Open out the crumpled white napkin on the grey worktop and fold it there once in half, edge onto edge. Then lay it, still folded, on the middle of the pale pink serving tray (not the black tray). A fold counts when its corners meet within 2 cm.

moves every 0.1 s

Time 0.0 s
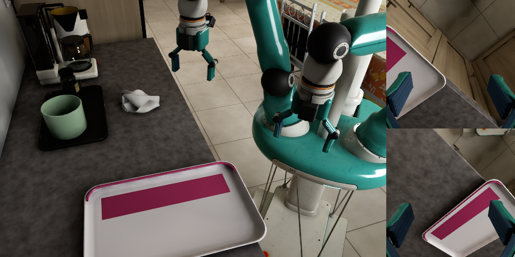C539 R498602435500600500588500453096e543552490 L558613377500600500588500453096e626559401

R500499501500500500460 L500499500
R494505511497506499460
R484514527492516497460
R478520539488523495460
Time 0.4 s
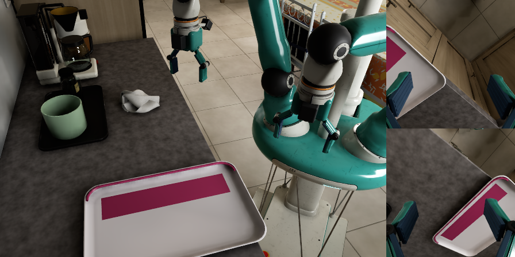C539 R493607443503600492580493440081e546552493 L558614377500600500588500453096e626559401

R476522542488525495460
R476522541488525495460
R476521540488524495470
R475521540489524496500
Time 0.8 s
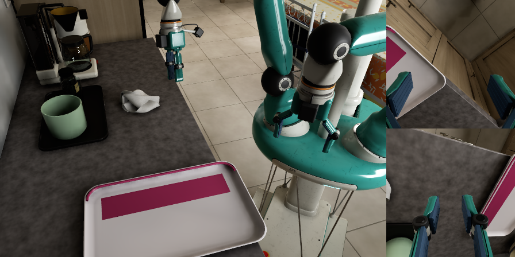C539 R482617460505596472551474418030e550551493 L558614377500600500588500453096e626559401

R475522540489525496500
R475522541489525495500
R475522541489524495500
R475522541488524495500
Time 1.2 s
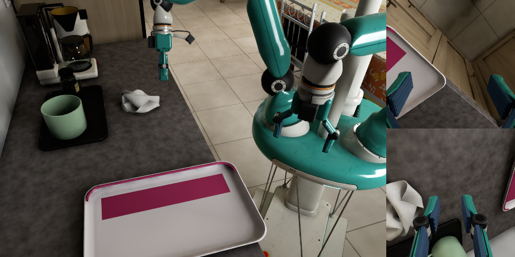C539 R473625476499590457521458412030e542553492 L558613377500600500588500453096e626559401

R475522541488525495500
R475522540489525495500
R475522540489524496500
R481516530492518497500
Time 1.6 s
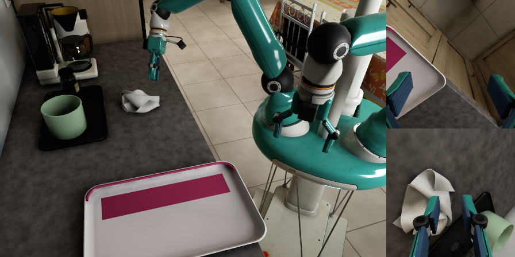C539 R461636495486581443482441421030e530560498 L558613377500600500588500453096e626559401

R492507514
R499500501499502500500
hold
hold
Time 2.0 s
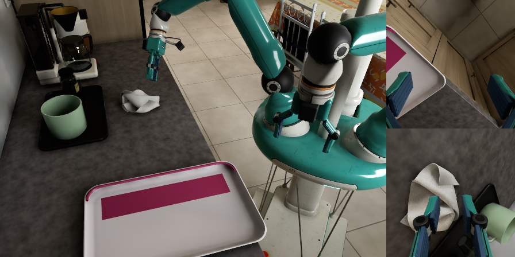C539 R460637497484580442479439423030e528562500 L558613377500600500588500453096e626559401

hold
hold
hold
R500498499
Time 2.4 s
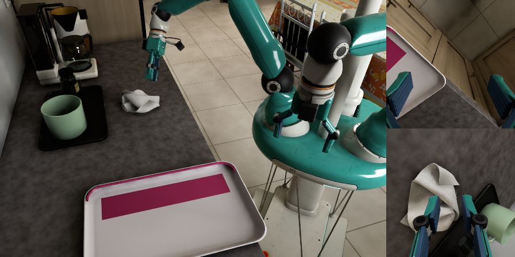C539 R460637497484580442479440423030e528562500 L558613377500600500588500453096e626559401

hold
hold
R501501500499500500500
R505513498489503503500
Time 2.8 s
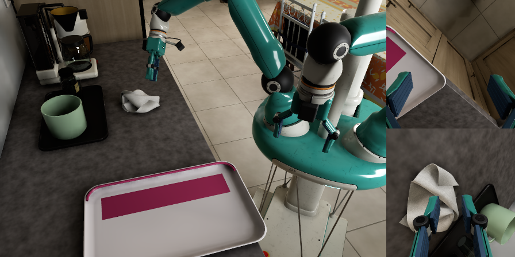C539 R460637496484579441479439424030e528562500 L558613377500600500588500453096e626559401

R508525495480506507500
R506528494480507507500
R503525492485505505500
R499520488492502503500
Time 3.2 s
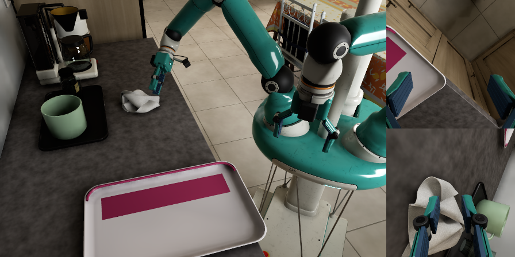C539 R462650493472558424480419446030e523567506 L558613377500600500588500453096e626559401

R496515486
R495509486
R495505486
R496503488
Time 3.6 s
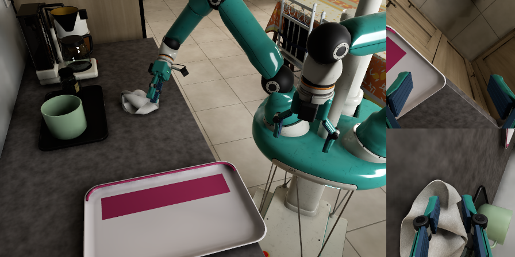C539 R460654487471558423480418446030e520569506 L558613377500600500588500453096e626559401

R497501490
R498494495
R499487498
R500482498504497500500
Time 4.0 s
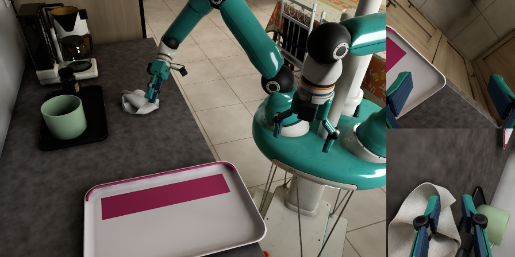C539 R459652484471558424480418446030e521568504 L558613377500600500588500453096e626559401

R500481495510493499500
R499484492517488499500
R499490489521484499500
R499492488523483498500
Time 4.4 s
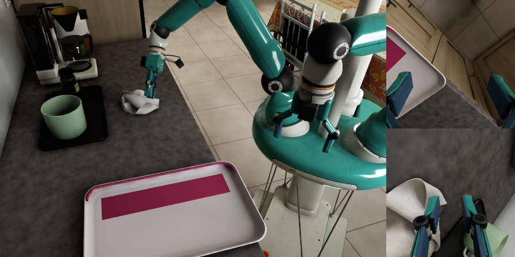C539 R459645480486577438492436423030e525563499 L558613377500600500588500453096e626559401

R498493489524483498500
R498492489523483499500
R498492489523483499500
R498492490524483499500
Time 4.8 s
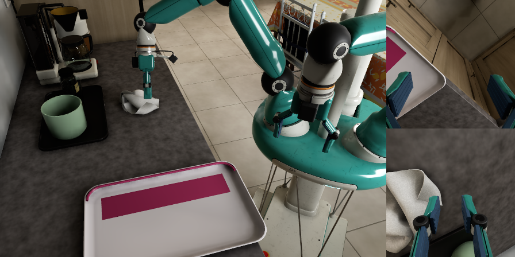C539 R458642475500594467513467407030e525562493 L558613377500600500588500453096e626559401

R498492491522484499500
R499494494514490499500
hold
hold
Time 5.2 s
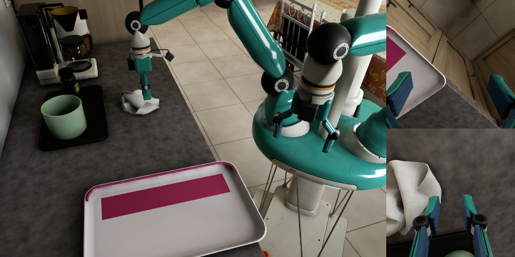C539 R457641473504599484525483405030e523562489 L558614377500600500588500453096e626559401

hold
hold
hold
R500500501
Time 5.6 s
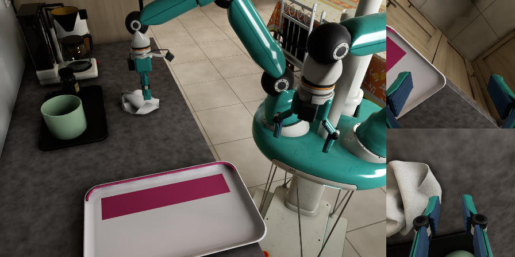C539 R457641473504599483524483405030e523562489 L558614377500600500588500453096e626559401

hold
hold
hold
R502500505494505500495
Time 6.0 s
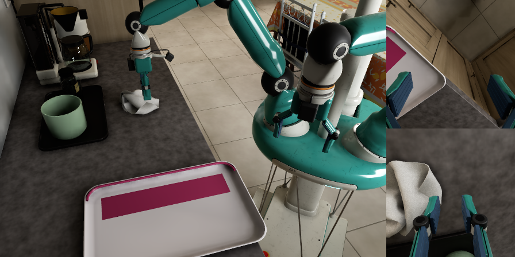C539 R457641473504598483524483405030e523562489 L558614377500600500588500453096e626559401

R504500510489510501500
R504500512487512501500
R504500511486511501500 L501498501
R504500511486511501500
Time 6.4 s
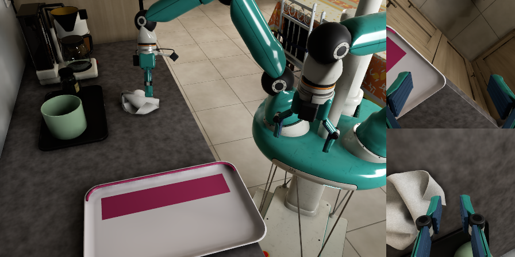C539 R459642478498593463508463407025e526561493 L558613377500600500588500453096e626559401

R504500511487512501500
R504500512487512501500
R503500512487512501500
R503500511487511501500
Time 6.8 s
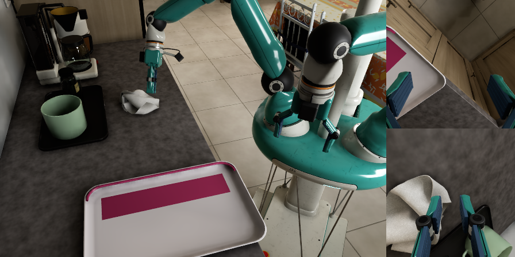C539 R460642483489584446492445417025e528560496 L558613377500600500588500453096e626559401

R503501510486511501500
R503503510486512501500
R502505509487512501500
R502507508487511501500
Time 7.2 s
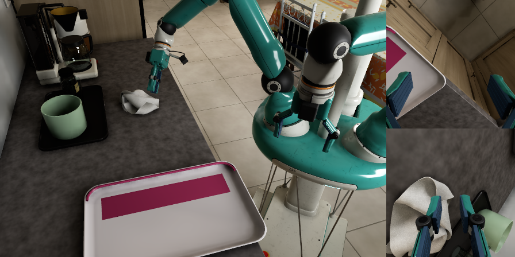C539 R461644487477571433480430432025e528561499 L558613377500600500588500453096e626559401

R501510506488510501500
R499517498492507501500
R496523490
R496519488
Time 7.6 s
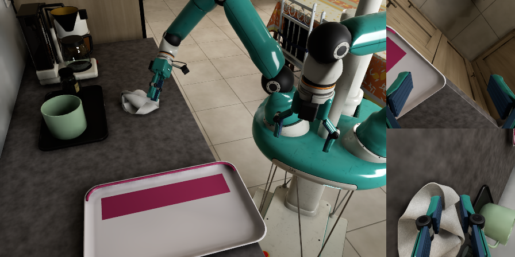C539 R460653485471564429476423441025e524565502 L558613377500600500588500453096e626559401

R496511490
R496504489
R495500488
R496497491500497500500
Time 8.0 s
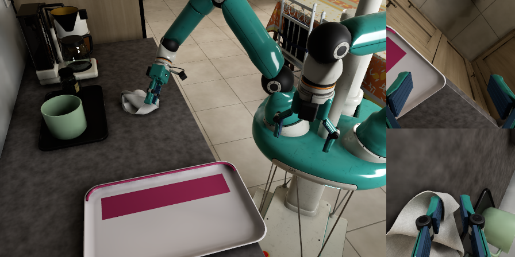C539 R459655481471564429476423441025e522566502 L558613377500600500588500453096e626559401

R498494495500493500500
R498493498500488500500
R498492500500484500500
R498493500500482500500
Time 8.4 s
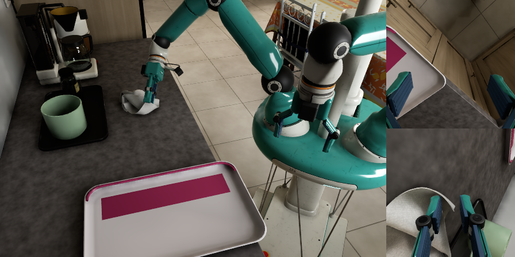C539 R458652480483564425486423437025e519569502 L558613377500600500588500453096e626559401

R499495500500481500500
R499496500500481500500
R498497500500481500500
R498498500500481500500
